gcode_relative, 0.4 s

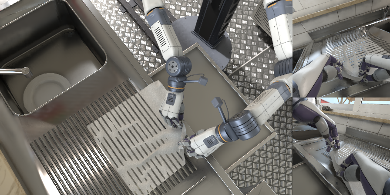R 643 323 911, 9 51 -85, 96 17 21, 0, tips 15 41 125, 22 50 126, 4 48 126, -13 47 122, -28 49 109. L 669 385 964, -4 -38 -93, -99 11 -1, 0, tips 18 -66 117, 20 -87 129, 5 -42 123, -13 -69 122, -28 -72 110. Camera 964 425 2056, -26 -22 -94, -69 73 2

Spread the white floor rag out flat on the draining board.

T1 M100 (thumb) 0.8 4.1 -3.5
T1 M100 (index) -1.1 -2.4 -1.8
T1 M100 (middle) 0.0 -1.1 -1.1
T2 G91 G1 X-5.3 Y1.2 Z4.1 A-0.8 B-0.3 C-0.3 S0.0
T2 M100 (thumb) -0.7 5.3 2.6
T2 M100 (middle) -0.7 -4.4 1.8
T2 M100 (ring) 0.0 -2.5 0.0
T2 M100 (little) 0.0 -2.0 0.0
